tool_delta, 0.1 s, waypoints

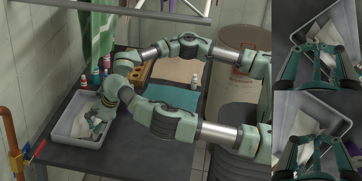R -102 988 1298, -32 94 8, 92 33 -23, 1, tips 0 -12 144, 5 5 142, -5 3 141. L -131 979 1129, -36 93 9, -90 -37 22, 4, tips 0 12 144, 8 -4 142, -8 -4 142. Base. Camera 1027, 2 57 82, 100 -3 0

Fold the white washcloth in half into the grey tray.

R501495501504500500520t500523485i477484479m524487479 L499507503489500500516t500476484i474514477m527515478 B500500500
